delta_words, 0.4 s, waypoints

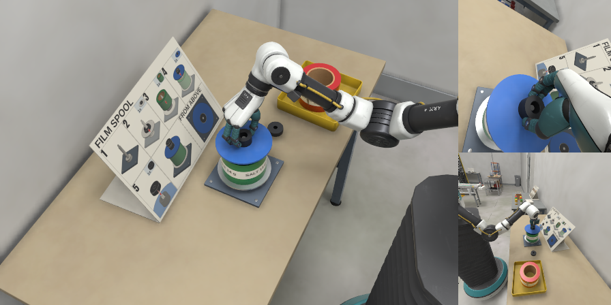R 1 1081 872, 0 100 0, -78 0 -62, 35, tips 15 21 124, 24 70 125, 6 72 125, -10 42 56, -22 42 51. Base. Camera 1251, -3 80 60, 100 3 0

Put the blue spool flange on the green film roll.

R down 19 tipaway 0 close 15t505545480i497477492m499477490r500500500l501499501 B500500500
